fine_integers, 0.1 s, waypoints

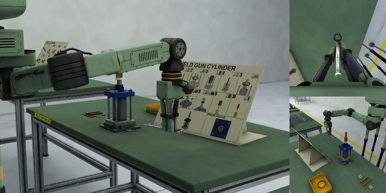R 611 -335 96, 0 0 -100, -99 -12 0, 12. Base. Camera -193 -1353 408, 56 81 -17, 82 -57 0
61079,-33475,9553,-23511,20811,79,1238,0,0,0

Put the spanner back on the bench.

59788,-38666,7378,-23666,20655,10,36,2,-8,-2
